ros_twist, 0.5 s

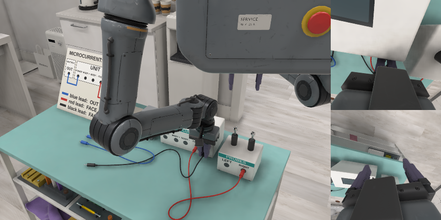R 500 -64 974, 0 0 -100, 0 -100 0, 94. L 257 93 828, 7 -3 -100, -37 -93 0, 11. Base. Camera -560 128 1549, 83 10 -55, 10 -99 -4

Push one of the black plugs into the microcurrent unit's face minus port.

right_twist: {linear: {x: 0.000, y: 0.000, z: 0.000}, angular: {x: 0.00, y: 0.00, z: 0.00}}
right_gripper: {position: 0.094}
left_twist: {linear: {x: 0.022, y: -0.008, z: 0.001}, angular: {x: 0.00, y: 0.00, z: 0.00}}
left_gripper: {position: 0.000}
cmd_vel: {linear: {x: 0.000, y: 0.000}, angular: {z: 0.000}}
